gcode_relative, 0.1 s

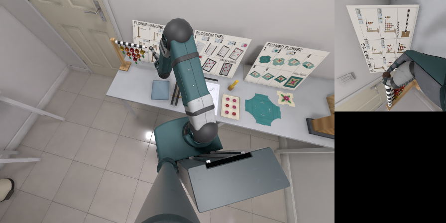R 713 110 245, 83 40 38, 50 -27 -82, 10, tips 15 28 124, 15 61 126, 7 45 64. Base. Camera -5 161 836, 35 -8 -93, -22 -97 0

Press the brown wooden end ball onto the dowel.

G91 G1 X0.3 Y0.2 Z0.4 A-0.2 B-0.2 C0.1 S0.0
